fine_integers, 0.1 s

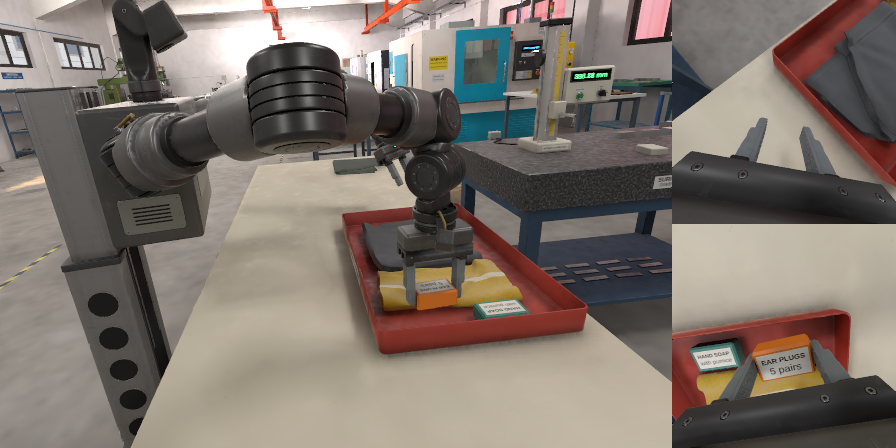R 512 -453 88, 0 0 -100, -100 8 0, 69. L 728 174 114, 29 -41 -87, -88 -47 -8, 46. Base. Camera 234 -990 444, 20 91 -35, 97 -24 -7
51192,-45257,8845,-21295,23060,-23,6950,72799,17360,11395,24341,-14913,7082,4624,0,0,0

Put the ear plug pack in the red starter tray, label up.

51549,-43958,6390,-20459,23816,-19,6764,72792,17325,11393,24337,-14913,7082,4624,-1,0,6
